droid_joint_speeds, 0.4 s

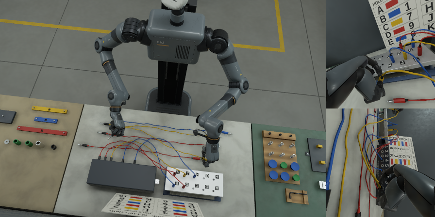R joints -15 47 -24 119 -14 -30 3, 521 -282 62, 60 -40 -69, 67 73 16, 1, tips 16 33 107, 25 56 109, 6 45 63, -14 42 57. L joints 19 39 -26 108 18 -76 63, 615 231 118, 8 -17 -98, -93 -35 -1, 1, tips 16 -34 107, 25 -57 110, 6 -45 64, -14 -43 56. Torso joints 730. Base. Camera 965 23 1394, -44 -3 -90, -12 99 3

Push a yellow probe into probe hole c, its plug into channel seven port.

[1.06, 0.79, -0.90, -0.46, 1.00, 0.91, -0.34, 0.99, 0.000, 0.000, 0.000, -0.001, -0.002, -0.001, 0.000, 0.000, 0.000, 0.000, 0.000, 0.000, 0.52, -0.32, 0.28, -0.93, 0.75, 0.60, -0.14, 1.00, 0.000, 0.000, 0.000, 0.000, 0.000, 0.000, 0.000, 0.000, 0.000, 0.000, 0.000, 0.000, -0.001, 0.000, 0.000, 0.000]
